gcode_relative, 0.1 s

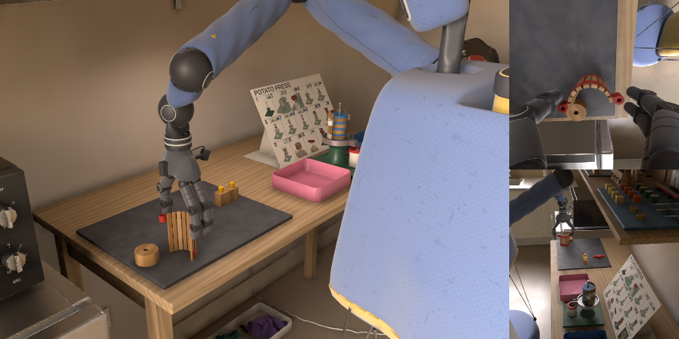R 498 300 114, 0 0 -100, -100 -1 0, 112, tips 0 -68 177, 15 66 178, -15 66 178. Base. Camera -376 844 645, 70 -61 -37, -66 -75 0

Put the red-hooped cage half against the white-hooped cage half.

G91 G1 X0.4 Y-1.0 Z0.0 A0.0 B0.1 C0.5 S112.1
